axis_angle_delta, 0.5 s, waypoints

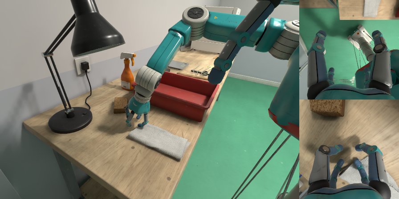R 534 -387 23, 20 -21 -96, -68 68 -29, 43, tips 0 -28 123, 29 0 123, 0 28 123, -28 0 123. L 418 -28 362, 0 0 -100, 0 -100 0, 126, tips 0 73 123, 73 0 123, 0 -73 123, -73 0 123. Camera 610 115 422, -23 -83 -50, -97 24 5

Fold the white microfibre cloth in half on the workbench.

right position: -1.0 -1.0 -0.1; rotation: -0.40 0.92 -0.03 0.8; gripper: 4.4; thumb: 0.0 0.0 -0.1; index: 0.0 0.0 0.0; middle: 0.0 0.1 0.0; ring: 0.0 0.0 0.0
left position: 0.0 0.0 0.0
